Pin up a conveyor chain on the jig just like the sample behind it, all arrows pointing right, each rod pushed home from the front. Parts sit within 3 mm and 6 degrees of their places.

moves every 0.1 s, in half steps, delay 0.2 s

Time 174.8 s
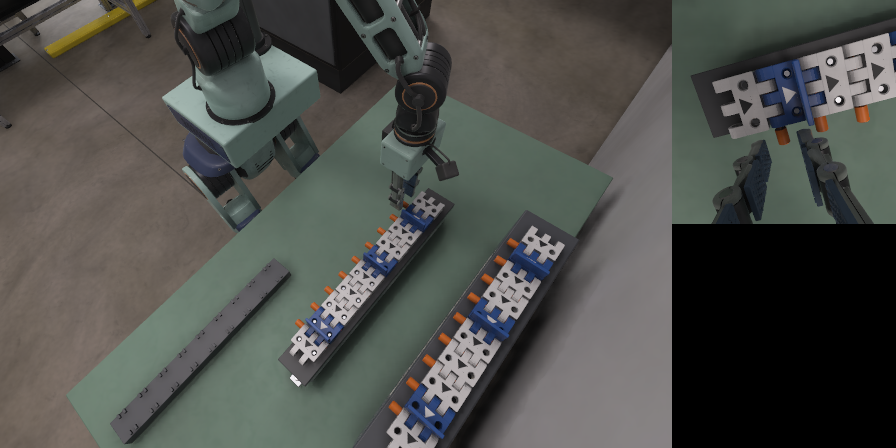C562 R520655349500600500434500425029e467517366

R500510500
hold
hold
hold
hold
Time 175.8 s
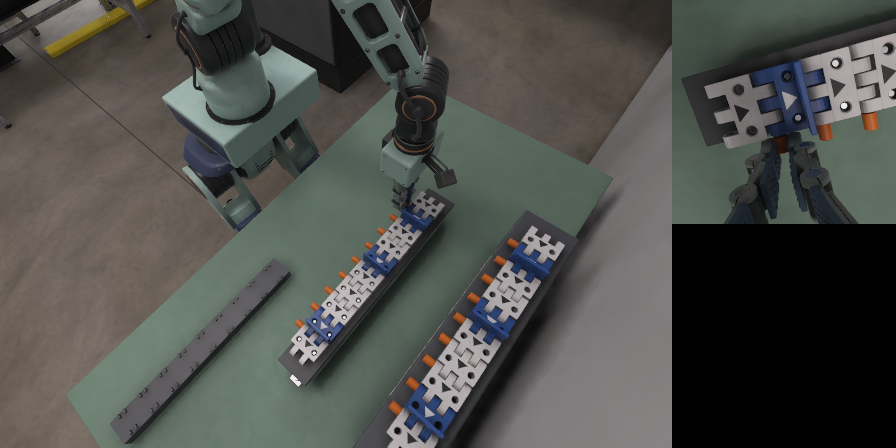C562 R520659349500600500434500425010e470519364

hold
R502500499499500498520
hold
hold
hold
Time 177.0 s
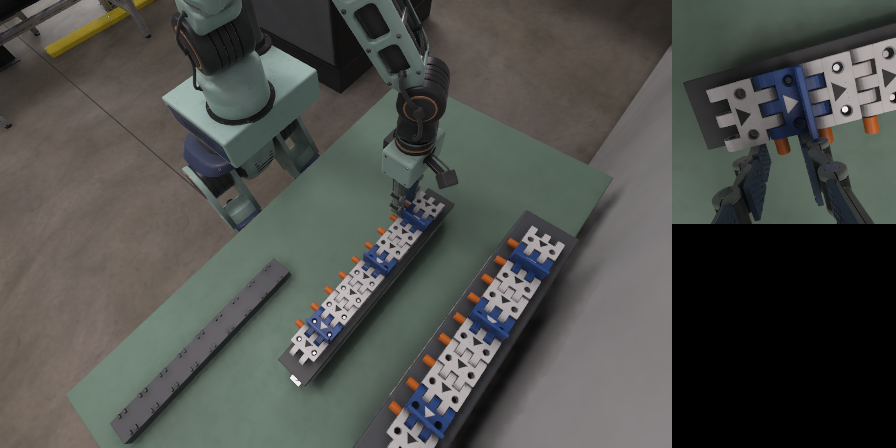C562 R520659348501600499434500425030e470519364

R460422533
R458428537501500502500
R462436536
R470456527
R478472517
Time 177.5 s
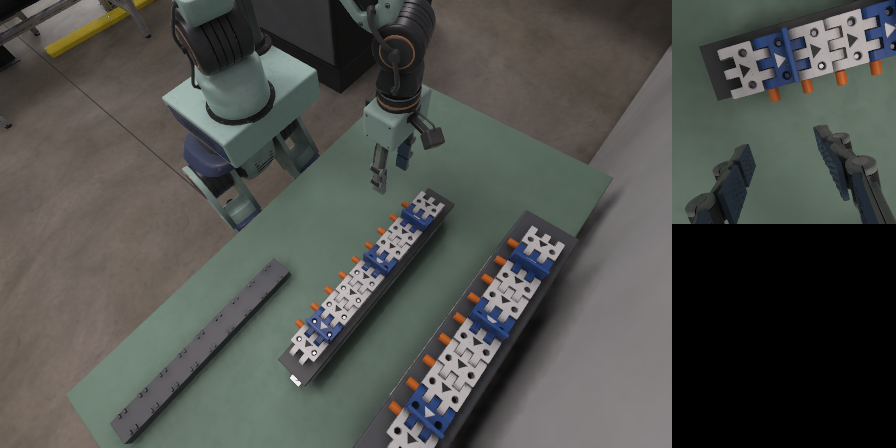C562 R512641356501600499434500425060e454509380

R486488505
hold
R500500500
hold
hold
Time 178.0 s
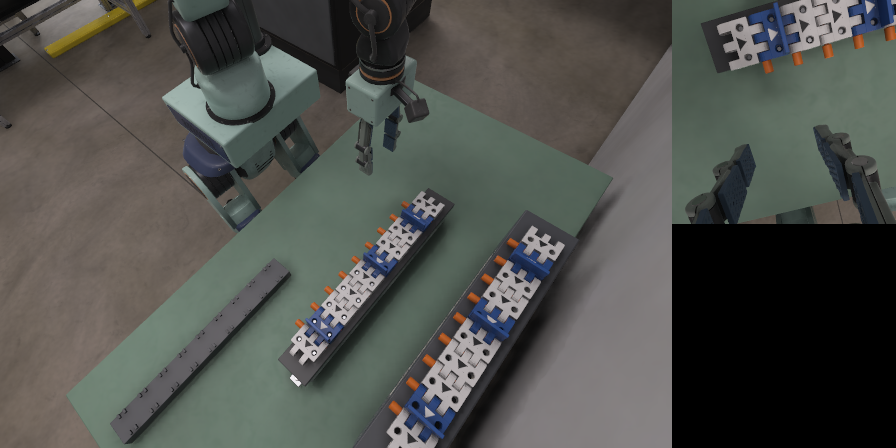C562 R507634360501600499434500425060e448506390

R500500500
hold
hold
hold
hold
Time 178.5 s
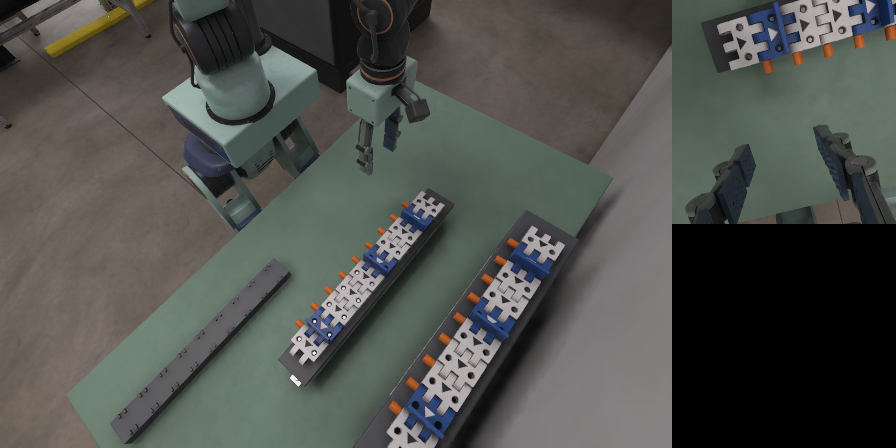C562 R507634360500600499434500425060e448506389

hold
hold
hold
hold
hold
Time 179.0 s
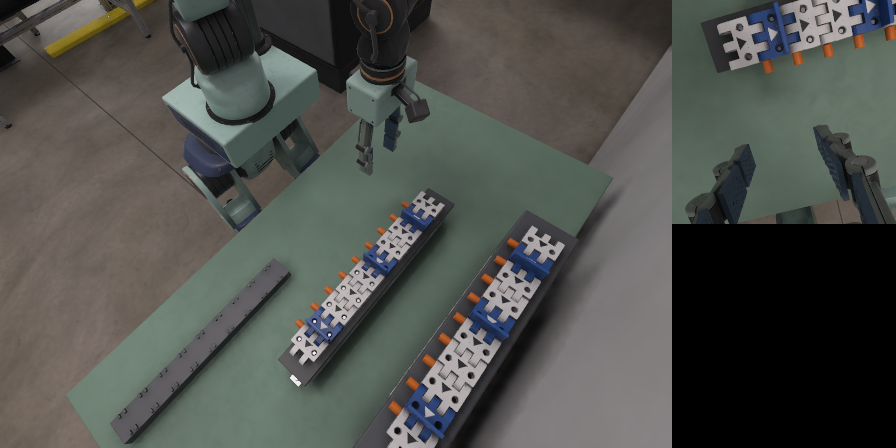C562 R507634360500600499434500425060e448506389

done
